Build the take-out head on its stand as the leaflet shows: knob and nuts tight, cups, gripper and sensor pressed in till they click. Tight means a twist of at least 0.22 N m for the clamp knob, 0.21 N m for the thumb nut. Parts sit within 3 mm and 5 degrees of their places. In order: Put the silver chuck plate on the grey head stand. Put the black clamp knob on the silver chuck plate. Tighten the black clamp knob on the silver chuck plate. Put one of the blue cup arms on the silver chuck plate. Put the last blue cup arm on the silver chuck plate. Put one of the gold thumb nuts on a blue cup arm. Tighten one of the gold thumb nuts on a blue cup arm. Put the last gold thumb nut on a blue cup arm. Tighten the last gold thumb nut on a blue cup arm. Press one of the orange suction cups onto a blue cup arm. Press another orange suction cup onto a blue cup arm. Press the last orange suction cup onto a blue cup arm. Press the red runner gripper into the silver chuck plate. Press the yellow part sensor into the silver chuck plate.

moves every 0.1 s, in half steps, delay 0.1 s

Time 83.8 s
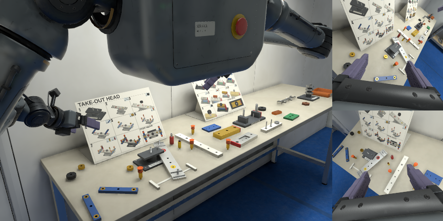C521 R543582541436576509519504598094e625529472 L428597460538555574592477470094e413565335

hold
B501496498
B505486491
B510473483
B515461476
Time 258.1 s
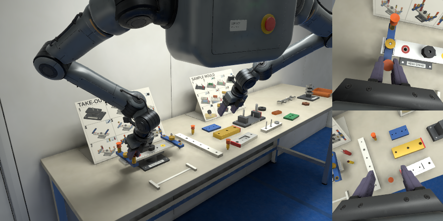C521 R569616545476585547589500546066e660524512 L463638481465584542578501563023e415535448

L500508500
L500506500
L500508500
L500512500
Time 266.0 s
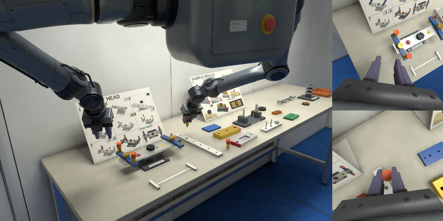C521 R522638575480583553593500537022e613559524 L440609468498586551600500505035e404504381

R414474410500452503500
R414480410500452503500e472506503
R422488419503456503500
R436498433505464504500
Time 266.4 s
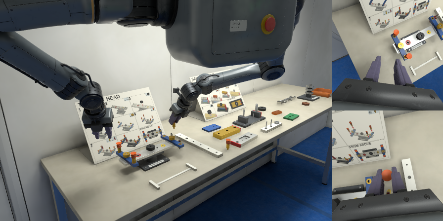C521 R503631555462583541574500568022e609559526 L440609468497586551600500505035e404504381

R459512458502476504500
R480518478500488503500
R492512491502496501500
hold
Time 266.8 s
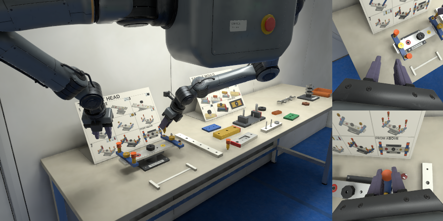C521 R492633544452581535559500581022e604560526 L440609468497586551600500505035e404504381

hold
hold
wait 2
R502500501
hold
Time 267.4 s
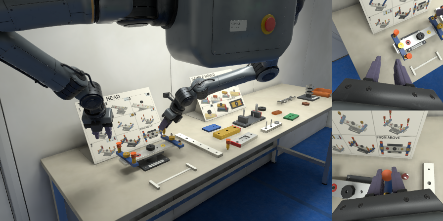C521 R492634544452581535559500581022e603560526 L440609468497586551600500505035e404504381

hold
hold
R500504500
R500508500501498498500
R498510499
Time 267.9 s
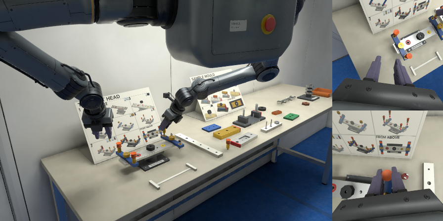C521 R492634544452581535559500581022e604560526 L440609468497586551600500505035e404504381

R498508499
R500508500
R502508501
R500508500
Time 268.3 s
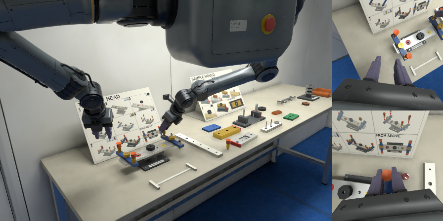C521 R492636544453581535558499581022e603560526 L440609468497586551600500505035e404504381

R500508500
R500508500
R500508500
R500508500
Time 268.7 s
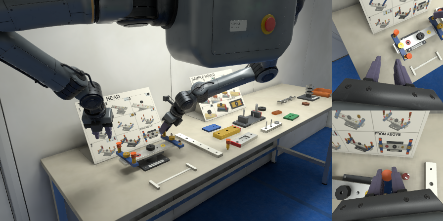C521 R492638544452581535558499581022e602560526 L440609468497586551600500505035e404504381

R500506500
R500508500
R500510500
R503512500
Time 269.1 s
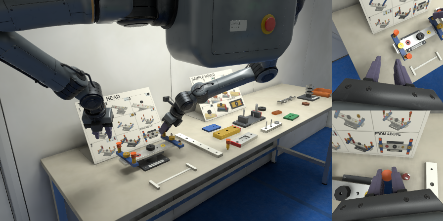C521 R492639544452581535558499581022e602561525 L440609468498586551600500505035e404504381

R503514500
R504518498
R504520498
R501520498
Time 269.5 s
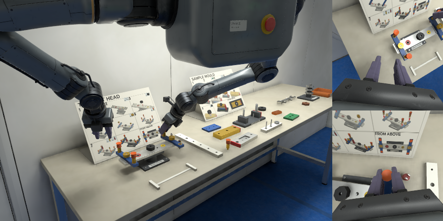C521 R492639544451580535558499581022e602561525 L440609468498586551600500505035e404504381

R503524497
R501500498498500499500
hold
hold
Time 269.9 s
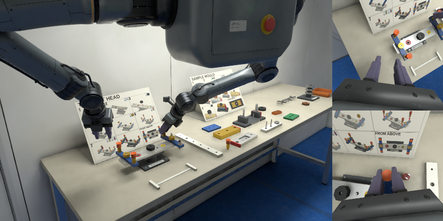C521 R492639544452580535558499582022e602561525 L440609468497586551600500505035e404504381

R500500500500500500500
hold
hold
hold
R500498500
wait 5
R500498500498500499512
hold
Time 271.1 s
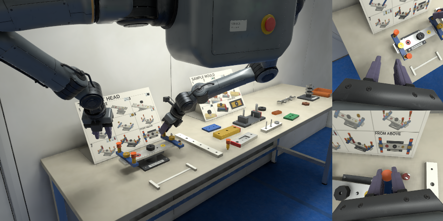C521 R492639544452581535558499581022e602561526 L440609468498586551600500505035e404504381

hold
hold
hold
hold
R503490500
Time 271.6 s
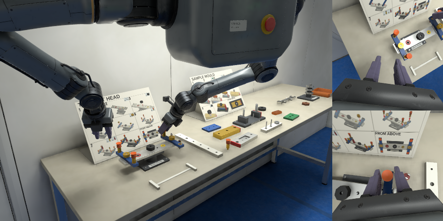C521 R492638544452581534558499582034e602560526 L440609468498586551600500505035e404504381

R504470498
R515444497498506499507
R532420493497512497500
R557418488493524496500
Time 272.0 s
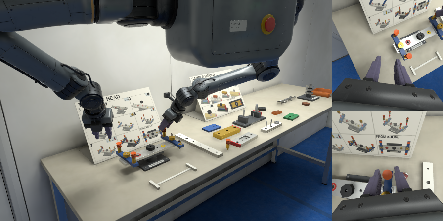C521 R494631544453581535559500580034e605559526 L440609468498586551600500505035e404504381

R584430487487538494500
R602452486486548491500e544536438
R611476489489554491500e535552412
R615492487491556492500e523564381
